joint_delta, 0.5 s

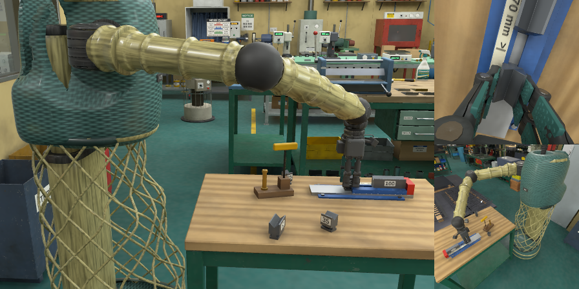R joints 88 23 70 78 93 69 51, 845 -42 48, -1 0 -100, 8 -100 0, 30. Torso joints 784. Base. Camera 632 -1389 563, -16 94 -29, 99 17 -1

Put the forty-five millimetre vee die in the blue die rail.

R497490503472506501482470 B500500500
